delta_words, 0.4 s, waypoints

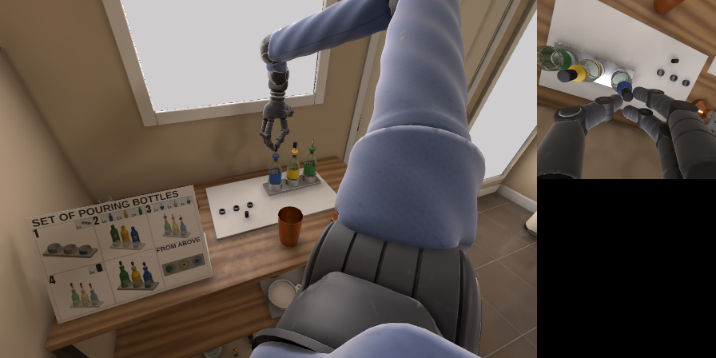R 24 460 868, -5 99 -14, -79 -12 -59, 7, tips 0 -17 177, 15 18 179, -15 5 175. Base. Head -57 36. Camera 704, 0 59 80, 100 0 0

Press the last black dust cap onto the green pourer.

R right 1 up 2 open 32t500486500i500512499m500524502 B500500500 E501500
